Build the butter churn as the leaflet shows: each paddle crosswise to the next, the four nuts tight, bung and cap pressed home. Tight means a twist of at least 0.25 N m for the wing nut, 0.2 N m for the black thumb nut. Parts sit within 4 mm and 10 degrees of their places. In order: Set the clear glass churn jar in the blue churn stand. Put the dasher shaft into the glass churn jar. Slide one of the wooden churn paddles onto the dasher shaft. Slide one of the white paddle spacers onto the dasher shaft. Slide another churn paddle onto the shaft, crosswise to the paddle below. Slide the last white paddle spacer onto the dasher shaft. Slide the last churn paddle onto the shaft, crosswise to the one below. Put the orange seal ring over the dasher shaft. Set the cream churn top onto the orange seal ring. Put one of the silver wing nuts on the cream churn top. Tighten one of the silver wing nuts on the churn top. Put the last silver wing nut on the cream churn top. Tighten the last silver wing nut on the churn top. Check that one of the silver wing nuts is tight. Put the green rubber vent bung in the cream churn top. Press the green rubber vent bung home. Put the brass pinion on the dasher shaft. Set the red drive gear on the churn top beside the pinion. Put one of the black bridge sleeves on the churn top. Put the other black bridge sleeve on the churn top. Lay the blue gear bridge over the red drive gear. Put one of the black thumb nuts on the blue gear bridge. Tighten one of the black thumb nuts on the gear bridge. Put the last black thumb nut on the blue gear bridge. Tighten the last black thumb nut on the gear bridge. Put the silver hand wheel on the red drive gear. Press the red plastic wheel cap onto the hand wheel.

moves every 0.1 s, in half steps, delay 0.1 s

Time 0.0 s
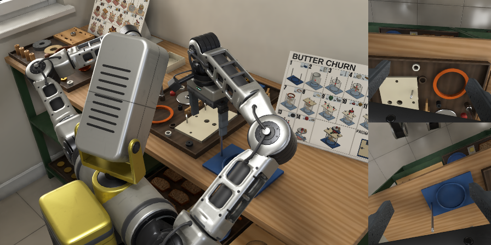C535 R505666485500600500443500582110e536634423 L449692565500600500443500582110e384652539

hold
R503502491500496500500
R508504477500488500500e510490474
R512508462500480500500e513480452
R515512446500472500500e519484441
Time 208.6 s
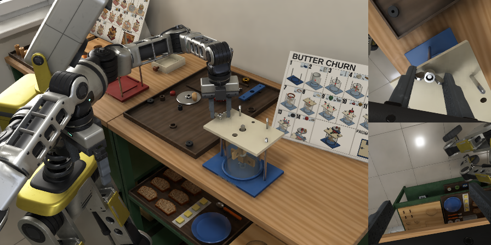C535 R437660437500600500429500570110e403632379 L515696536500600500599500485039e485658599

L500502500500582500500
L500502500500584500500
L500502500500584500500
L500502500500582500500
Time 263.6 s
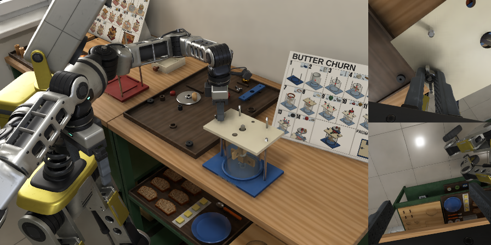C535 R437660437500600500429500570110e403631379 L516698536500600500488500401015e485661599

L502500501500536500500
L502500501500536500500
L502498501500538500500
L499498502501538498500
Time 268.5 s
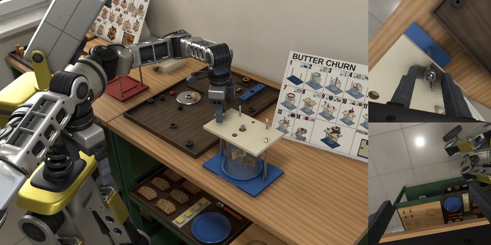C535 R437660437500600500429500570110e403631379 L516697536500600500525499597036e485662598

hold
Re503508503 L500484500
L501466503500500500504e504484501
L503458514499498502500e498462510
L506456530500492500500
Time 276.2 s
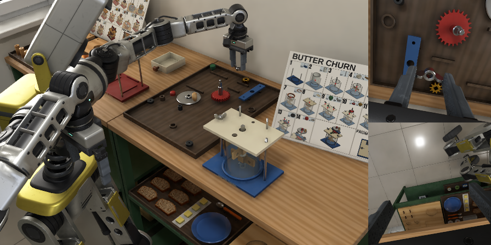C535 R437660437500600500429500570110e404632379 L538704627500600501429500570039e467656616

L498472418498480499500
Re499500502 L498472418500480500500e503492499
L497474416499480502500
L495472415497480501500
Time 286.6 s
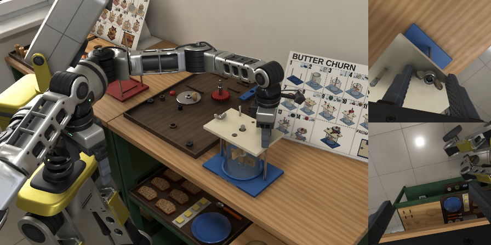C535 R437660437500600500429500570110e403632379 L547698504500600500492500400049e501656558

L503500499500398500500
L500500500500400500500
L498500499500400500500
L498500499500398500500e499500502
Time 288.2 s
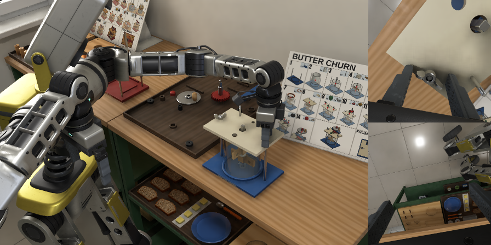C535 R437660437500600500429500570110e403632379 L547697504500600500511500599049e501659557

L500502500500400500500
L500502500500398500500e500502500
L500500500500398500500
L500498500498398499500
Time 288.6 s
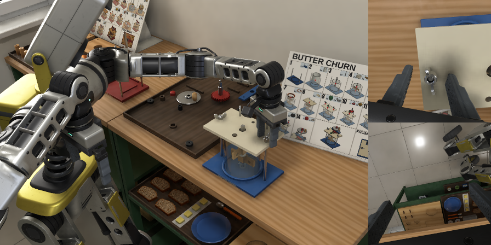C535 R437660437500600500429500570110e403632379 L547698504500600500438500578049e501660556

L498498499497400501500
L499498502499406502500
L500500500500442500500
L498502499500480500500
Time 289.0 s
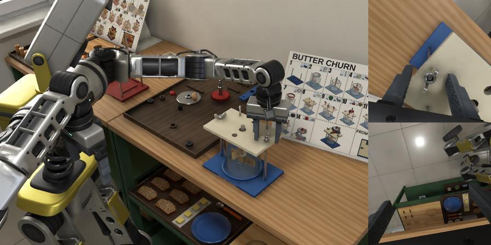C535 R437660437500600500429500570110e403632379 L547697503500600499403500526049e501662556

hold
L500500500
L500500500500502500460
L500500500500502500460
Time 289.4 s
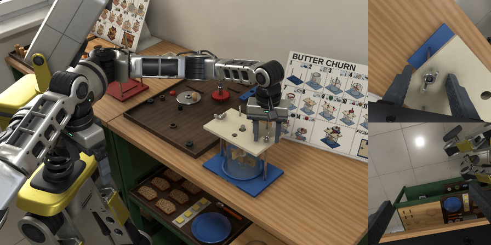C535 R437660437500600500429500570110e403632379 L547697503500600499403500525034e501662556

L500500500500500500466
hold
hold
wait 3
L500500500500544500500e501490503
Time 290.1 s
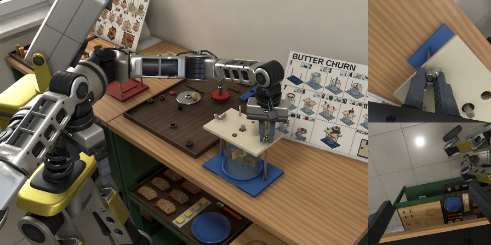C535 R437660437500600500429500570110e403632379 L547697503500600499403500525015e501662556

L500500500501586498500
L502500501501600498500
L502502501500600500500
L502502501500600500500
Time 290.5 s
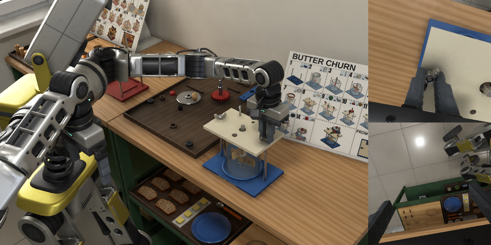C535 R437660437500600500429500570110e403632379 L547697504500600499443501582015e501661556

L502502501501602498500
L502502501501602498500e501492504
L502502501500602500500
L503502499500602500500
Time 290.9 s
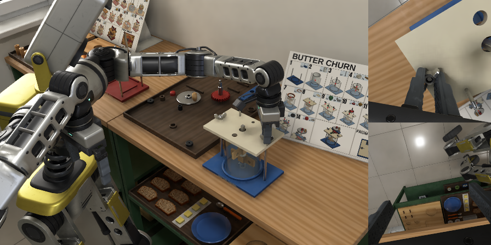C535 R437660437500600500429500570110e403631379 L547697504500600499517501599015e501659557

L503502499501602498500
L503502499501602498500
L503502499500600500500e501488504
L503502499500600500500
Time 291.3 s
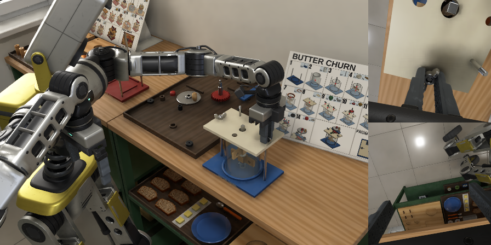C535 R437660437500600500429500570110e403632379 L547697504500600500581500558015e501658557

L501502498501602498500
L501502498501602498500
L501500498500602500500
L501500498500602500500
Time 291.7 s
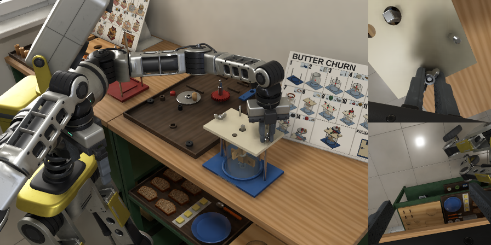C535 R437660437500600500429500570110e403633380 L547698504500600500599500484015e501657557

L501500498500602500500e499490504
L500500500500602500500
L500500500500602500500
L498500499500602500500
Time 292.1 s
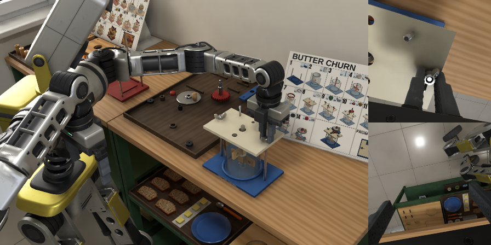C535 R437660437500600500429500570110e403632380 L547698504500600500559500419015e501656558

L498500499500602500500
L498500499500602500500
L500500500500600500500e499492504
L500500500500600500500
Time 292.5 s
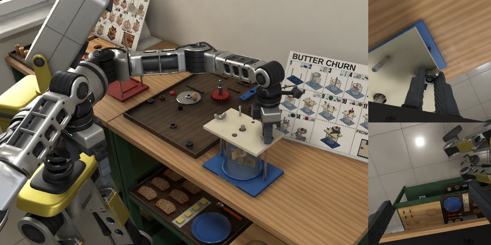C535 R437660437500600500429500570110e403632379 L547698504500600500486500401015e501655558

L500500500500594500500
L500500500500558500500
L500500500500520500500
L500500500500504500500
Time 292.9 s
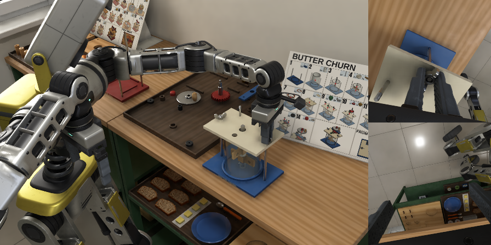C535 R437660437500600500429500570110e403632379 L547698504500600500444500417015e501655558

hold
L500500500500500500534
hold
hold
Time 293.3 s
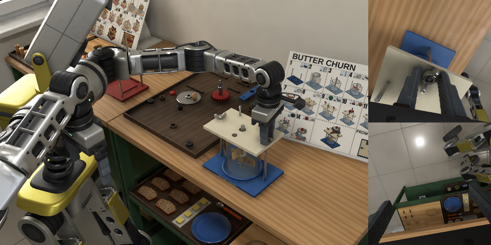C535 R437660437500600500429500570110e403632379 L547698504500600500443500418049e501655558

hold
L500498500500492500500
L500500500500456500500
L500500500500418500500
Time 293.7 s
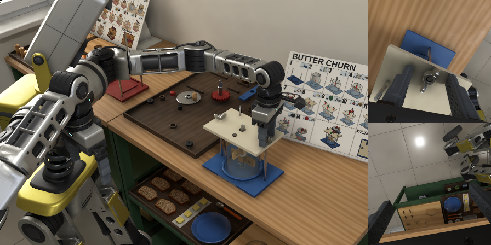C535 R437660437500600500429500570110e403632379 L547697504500600500456500410049e501655558

L500500500500402500500
L500500500500398500500e499498502
L498500499500398500500
L499500502500398500500
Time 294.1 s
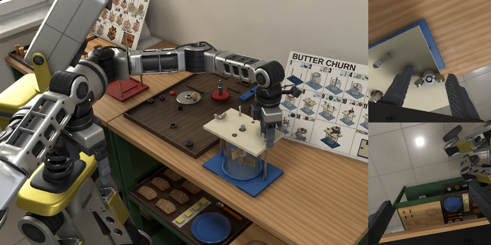C535 R437660437500600500429500570110e403632379 L547697504500600500531500405049e501655558

L499502502500398500500
L500502500500398500500
L500500500500398500500e500500500
L498498499500398500500
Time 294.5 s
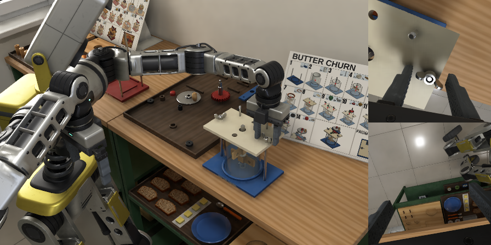C535 R437660437500600500429500570110e403632379 L547698504500600500589500455049e501657558

L500498500500398500500
L500500500499398502500
L500502500500398500500
L500502500500398500500e499500502
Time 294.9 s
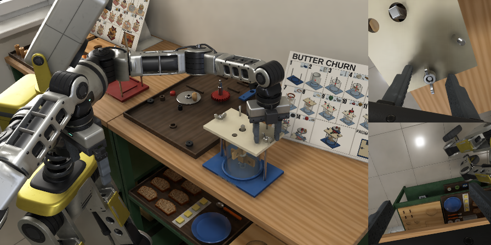C535 R437660437500600500429500570110e403632379 L547698504500600500595500531049e501658557

L500500500500398500500
L502498501500398500500
L501500498498398499500
L498502499500398500500
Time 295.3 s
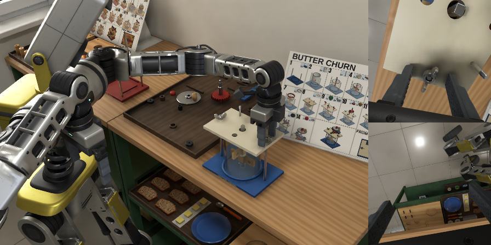C535 R437660437500600500429500570110e403632379 L547698504500600500545500589049e501659557

L499502502500398500500
L501500498500398500500e498502499
L501500498500398500500
L500500500498398499500
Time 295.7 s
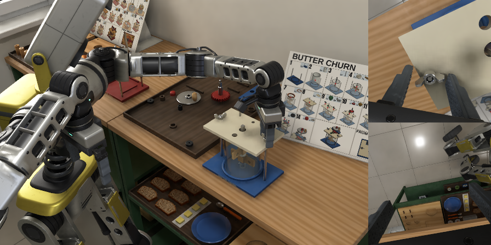C535 R437660437500600500429500570110e403632379 L547698503500600500469500595049e501660556

L499500502498398499500
L499500502499398502500e501502498
L500500500499398502500
L500498500500398500500
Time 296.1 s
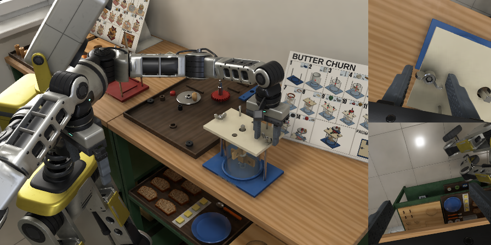C535 R437660437500600500429500570110e403632379 L547698504500600500411500545049e501661556

L500498500500398500500
L500500500500404500500
L500500500500440500500
hold
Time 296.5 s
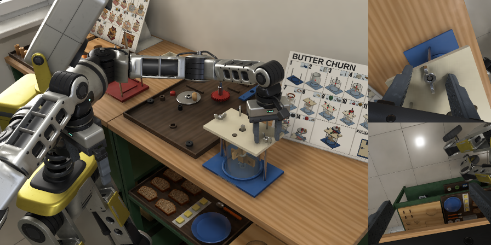C535 R437660437500600500429500570110e403632379 L547697504500600500402500482049e501663555

hold
hold
L500502500500500500460
L500500500500500500460
L500500500500500500460
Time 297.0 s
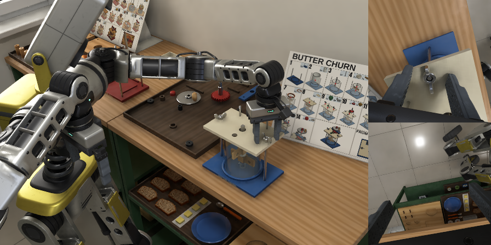C535 R437660437500600500429500570110e403632379 L547698504500600500402500481028e501663555

L500500500500500500485
hold
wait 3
L500500500500544500500e501490504
L500500500500588500500
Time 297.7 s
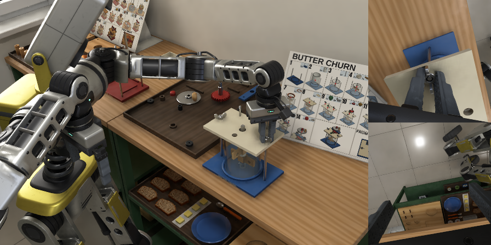C535 R437660437500600500429500570110e403632379 L547698504500600500400500495015e501662556

L500500500500602500500
L500500500500602500500
L500500500500602500500
L500500500500602500500
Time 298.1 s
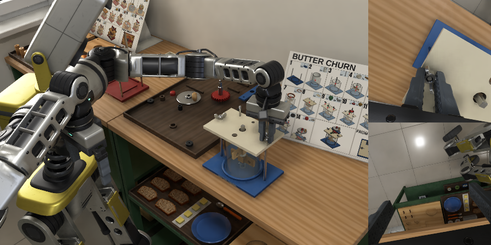C535 R437660437500600500429500570110e403631379 L547698504500600500426500567015e501661556

L499500502501602498500e502490507
L499500502501602498500
L499500502500602500500
L500500500500602500500
